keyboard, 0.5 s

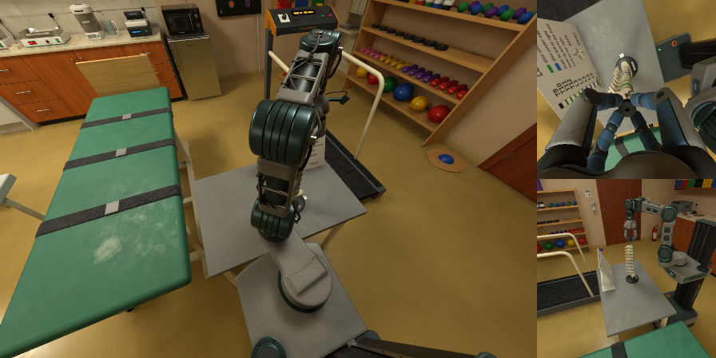R 130 403 516, 0 100 0, -71 0 -71, 24, tips 0 -21 157, 22 0 157, 0 22 157, -20 0 157. Base. Head -22 52. Camera 857, 0 78 62, 100 0 0

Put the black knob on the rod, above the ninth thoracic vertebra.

> f20 x15
